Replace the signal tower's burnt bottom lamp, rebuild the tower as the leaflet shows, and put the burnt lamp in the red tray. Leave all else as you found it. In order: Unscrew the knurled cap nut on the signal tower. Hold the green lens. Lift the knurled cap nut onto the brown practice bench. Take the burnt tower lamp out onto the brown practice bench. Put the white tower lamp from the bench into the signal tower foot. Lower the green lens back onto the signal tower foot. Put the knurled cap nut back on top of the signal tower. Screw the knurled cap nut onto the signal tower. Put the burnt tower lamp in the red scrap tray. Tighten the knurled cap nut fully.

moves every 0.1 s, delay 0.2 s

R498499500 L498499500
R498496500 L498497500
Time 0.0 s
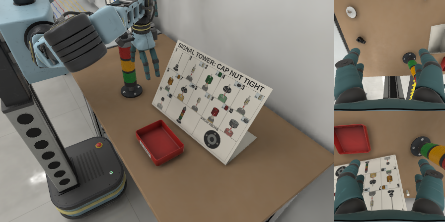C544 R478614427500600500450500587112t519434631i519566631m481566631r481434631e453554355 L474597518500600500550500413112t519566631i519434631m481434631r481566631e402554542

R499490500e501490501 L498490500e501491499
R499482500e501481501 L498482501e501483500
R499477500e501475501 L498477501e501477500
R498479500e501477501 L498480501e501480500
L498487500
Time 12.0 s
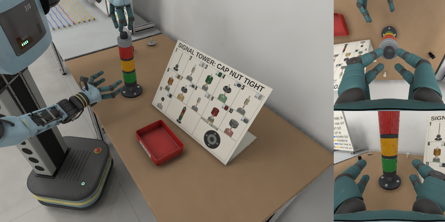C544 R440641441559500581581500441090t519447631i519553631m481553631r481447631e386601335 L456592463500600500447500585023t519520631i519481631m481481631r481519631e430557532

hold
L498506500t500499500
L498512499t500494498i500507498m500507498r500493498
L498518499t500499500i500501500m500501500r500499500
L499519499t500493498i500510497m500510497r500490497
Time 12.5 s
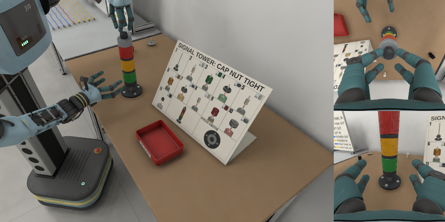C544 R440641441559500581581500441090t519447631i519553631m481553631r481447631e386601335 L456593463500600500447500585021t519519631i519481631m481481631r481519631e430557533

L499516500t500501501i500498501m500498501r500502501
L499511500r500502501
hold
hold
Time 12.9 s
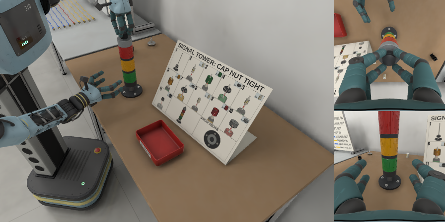C544 R440641441559500581581500441090t519447631i519553631m481553631r481447631e386601335 L456599463500600500447500585014t519515630i519486630m481486630r481514630e431559533

Lt500501500
Lt500495500i500504500m500504500r500496500
hold
Lt500495500i500505500m500505500r500495500
Lt500496500i500505500m500505500r500495500
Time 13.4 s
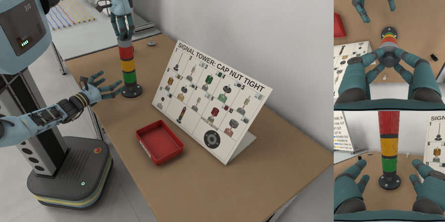C544 R440641441559500581581500441090t519447631i519553631m481553631r481447631e386601335 L456599463500600500447500585018t519517631i519483631m481482631r481517631e431560534

Lt500499500i500501500m500501500r500499500
Lt500493497i500510496m500510496r500490496
Lt500486493i500520490m500521490r500480490
Lt500481490i500528484m500528484r500473484
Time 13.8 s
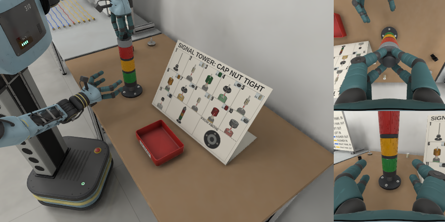C544 R440641441559500581581500441090t519447631i519553631m481553631r481447631e386601335 L456599463500600500447500585008t519512631i519487631m481487631r481512631e431560534

Li500525485
Li500524486r500476486
Lt499487493i500522487m500522487r500478487
Lt499488494i500521488m500520488r500479488
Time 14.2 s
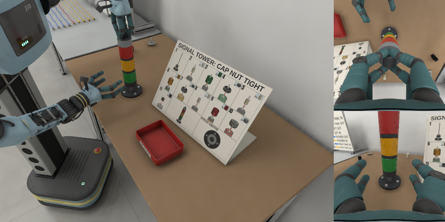C544 R440641441559500581581500441090t519447631i519553631m481553631r481447631e386601335 L456600463500600500447500585000t519505628i519493629m481493629r481507629e431560534

Lt499489494i500520489m500519489r500481489
Lt499490495i500519490m500518490r500481490
Li500518490r500482490
R501501504t500509500i500494500m500495500r500505500 L498498501500488500500t499491496i500518491m500517491r500483491
R504504509 L498498501500466500500i500517491e498493500
R509508516t500504499m500495500r500505500 L498498501500445500500m500516491
R514512522t500503499i500495500m500495500r500505500 L498498501500433500500i500516492m500516492r500484492
R518513527t500499500i500499500m500499500r500501500 L498498501500428500500t499492497i500514493m500514493r500486493
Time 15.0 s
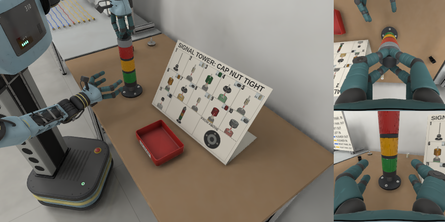C544 R440641441559500581581500441080t519453632i519550631m481551631r481449631e387601335 L456600463500600500438500578000t520506629i519493629m481493629r481507629e431560534

R520514529t500509500i500487500m500488500r500513500 L498498501500427500500t499493497i500513494m500513494r500487494e497491500
R519512527t500501500i500498500m500497500r500503500 L498498501500426500500t499494497i500512494m500512494r500488494
R516509524t500509500i500487500m500487500r500513500e517510524 L498498501500427500500t499495498i500511495m500511495r500489495
R513505520t500497500i500503500m500502500r500498500e514506519 L498498501500427500500t499496498i500509496m500509496r500491496
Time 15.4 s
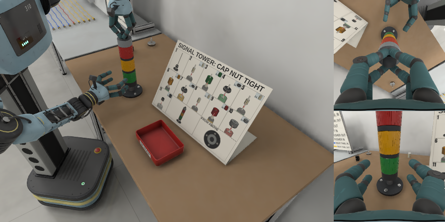C544 R447646450559499581581500441069t519458631i519542631m481544631r481457631e395608345 L456600463500600500400500503000t520505629i519493629m481492630r481507629e429556534

R511502517r500497500e512504517 L498498501500427500500t499496499i500508497m500508497r500492497
R510500516i500506500e510504515 L498498501500426499500t499497499i500507497m500507497r500493497
R510500516e509504514 L498499501500426500500t499498499i500506497m500506497r500494497
R509500515e509504514 L498499501500427500500t499499499i500505498m500505498r500495498
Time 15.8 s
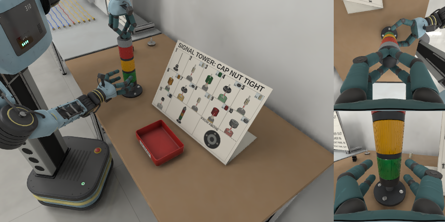C544 R452648457559500581581500441068t519457631i519542631m481542631r481458631e399610350 L456599463500600500429500429000t520506629i519492630m481492630r481508630e428553534

R509500514 L498499501500427500500t499500500i500503499m500503499r500497499
R506499511t500505500i500495500m500495500r500505500 L498499500500427500500t499499500
L498499500501427500500t499497499i500505498m500506498r500494498e496488497
Rt500505500 L499499500500427500500
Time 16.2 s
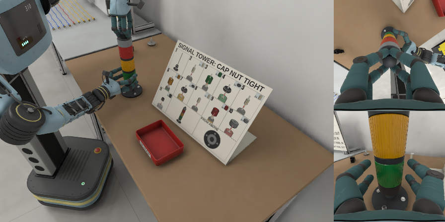C544 R455648462559500581581500441071t519456631i519543631m481544631r481456631e401611355 L456599463500600499503499400000t519508630i519492630m481492630r481509630e427550534

Rt500505500i500495500m500495500r500505500 L499499500501427500500i500504498m500505498r500494498
Rt500505500i500495500m500495500r500505500 L499499500500427500500t499498499i500503499m500503498r500496498
Rt500505500i500495500m500495500r500505500 L499499501500427500500t499499500i500502499m500503499r500497499e495487496
Rt500505500i500495500m500495500r500505500 L499499501500426500500t499500500i500501500m500502499r500498499
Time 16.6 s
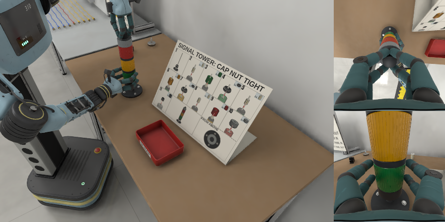C544 R456648463559500581581500441061t519461631i519539631m481539631r481461631e402611355 L456599463500600500568500427000t519507630i519493630m481492630r481509630e426547534

Rt500505500i500499500m500495500r500505500 L499499501500426500500
Rt500499500m500500499r500501500 L499499501500427500500
Rt500513498i500479496m500480496r500520496 L499499501500427500500e493486495
Rt500526492i500459486m500460486r500538486 L499499501500427500500
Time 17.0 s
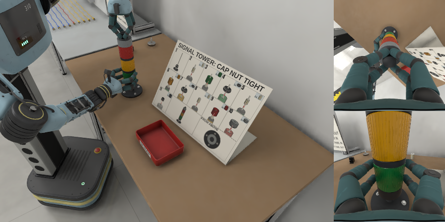C544 R456648463559500581581500441054t519466631i519536631m481536631r481465631e402611355 L456599463500600500600500500000t519508630i519492630m481491630r481509630e424543533

Rt500536486i500448474m500448474r500551474 L499499501500427500500
L499499501500427501500i500501499m500502499r500499499
L499499501500427501500t500504501i500497500m500498500r500503500
L499499501500439500500t500508501i500493501m500494501r500507501
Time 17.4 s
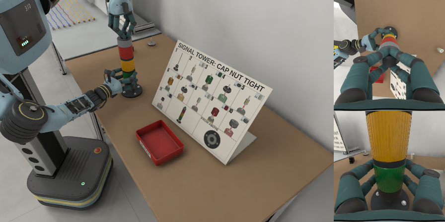C544 R456648463559500581581500441049t519468631i519533631m481533631r481468631e402611355 L456599463500600500569500573000t519508630i519492630m481490631r481509630e422539532

L498499501500460500500t500509501i500492501m500493500r500508501e495490495
L498499500500494500500t499508501i500491501r500508502
L499499499500528500500t499503500i500493500m500495500r500505500
L499500499500554500500i500496500r500502500
